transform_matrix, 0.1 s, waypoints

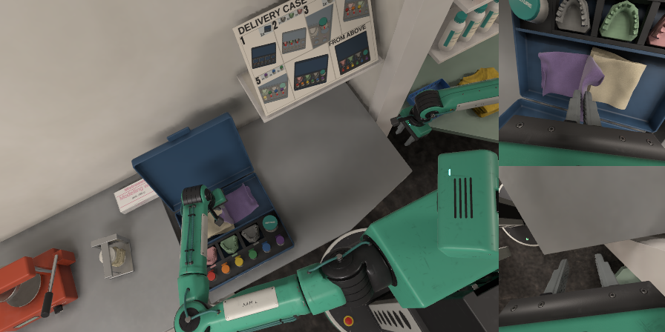R 417 -239 106, 0 14 -99, 100 0 0, 45. L 498 485 109, 3 -19 -98, 0 98 -19, 6. Base. Camera 55 383 1365, 39 -5 -92, -43 -89 -14
right matrix: 0.001 1.000 0.000 0.417 0.990 -0.001 0.141 -0.239 0.141 0.000 -0.990 0.106; gripper: 0.045
left matrix: -0.999 0.002 0.034 0.498 -0.005 0.981 -0.195 0.485 -0.034 -0.195 -0.980 0.109; gripper: 0.006
base: 0.000 0.000 0.000

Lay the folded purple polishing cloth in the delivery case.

right matrix: 0.000 1.000 0.016 0.417 0.990 -0.002 0.141 -0.240 0.141 0.016 -0.990 0.106
left matrix: -0.999 0.002 0.034 0.500 -0.002 0.994 -0.110 0.456 -0.034 -0.110 -0.993 0.102; gripper: 0.007
base: 0.000 -0.001 0.000
